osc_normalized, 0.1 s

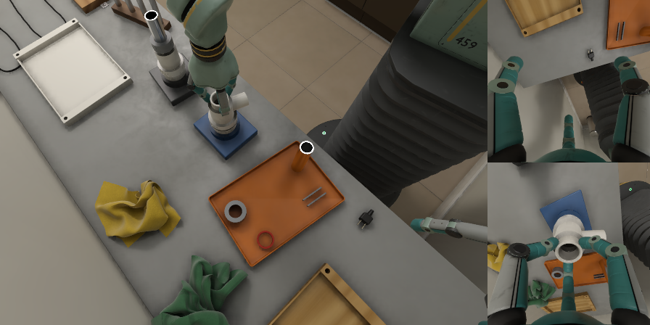R 426 -407 1010, 1 0 -100, -44 90 0, 36, tips 0 -26 146, 23 13 146, -22 12 146. L 477 105 1120, 0 0 -100, 0 -100 0, 142, tips 0 82 147, 71 -41 147, -71 -41 147. Base. Camera 657 -151 1511, -26 -22 -94, -59 81 -3

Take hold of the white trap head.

[0.000, 0.000, 0.000, 0.000, -0.001, -0.183, 0.70, 0.000, 0.000, 0.000, 0.000, 0.000, 0.000, 0.000, 0.000, 0.000, 0.000, 0.000, 0.000, 0.000, 0.000, 0.000, -1.00, 0.000, 0.000, 0.000, 0.000, 0.000, 0.000, 0.000, 0.000, 0.000, 0.000, 0.000, 0.000]
